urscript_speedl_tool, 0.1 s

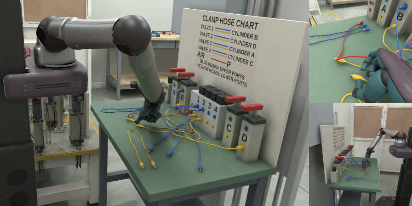R -28 503 1178, -45 86 23, 46 0 89, 11, tips 17 28 106, 17 66 108, 6 43 74, -10 40 66, -22 39 60. Base. Camera 1393, 2 33 94, 100 -7 0

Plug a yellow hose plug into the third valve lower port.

speedl(in_tool([-0.004, 0.000, 0.004, 0.00, 0.00, 0.00]), a=5)
rq_move(224)
set_thumb([0.000, 0.000, 0.000])
set_index([0.000, 0.000, 0.000])
set_middle([0.000, 0.000, 0.000])
set_ring([0.000, 0.000, 0.000])
set_little([0.000, 0.000, 0.000])
set_base([0.000, 0.000, 0.00])
